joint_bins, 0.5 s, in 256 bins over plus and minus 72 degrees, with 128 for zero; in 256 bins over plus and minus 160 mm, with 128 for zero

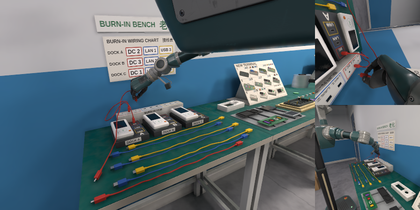R joints 68 59 -91 88 101 -17 -82, 640 -225 151, 67 -10 -74, 16 99 1, 0, tips 17 36 124, 17 57 126, 7 45 63, -10 43 56, -22 42 51. Torso joints 776. Base. Camera -6 211 345, 70 -64 -31, -69 -72 -7

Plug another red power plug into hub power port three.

118 123 132 121 129 135 120 0 128 122 130 127 134 130 128 128 128 128 128 128 128 128 128 127 128 128 128
